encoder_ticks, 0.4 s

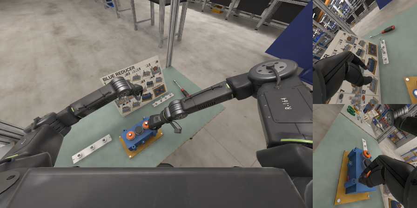R joints 90 28 -127 120 64 -19 5, 330 12 998, 1 5 -100, -10 99 5, 0, tips 13 30 105, 13 48 106, 5 38 54, -9 35 49, -18 35 44. L joints 45 40 -59 111 37 -70 37, 518 103 1042, 0 0 -100, -92 40 0, 12, tips 13 -22 104, 13 -57 106, 5 -36 62, -8 -34 56, -18 -33 50. Torso joints 890. Base. Head 0 56. Camera 125 0 1548, 56 0 -83, 0 -100 0
3073,2371,600,3409,2780,1837,2108,0,13,30,105,13,48,106,5,38,54,-9,35,49,-18,35,44,2563,2501,1379,3308,2469,1255,2468,12,13,-22,104,13,-57,106,5,-36,62,-8,-34,56,-18,-33,50,890,0,0,2048,2048,2684

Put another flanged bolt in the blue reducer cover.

3013,2363,599,3365,2739,1847,2102,0,14,38,102,14,39,103,5,38,54,-9,35,49,-18,35,45,2563,2501,1379,3309,2469,1255,2468,12,12,-22,104,12,-57,106,5,-36,62,-8,-33,56,-18,-33,50,890,0,0,2048,2047,2684
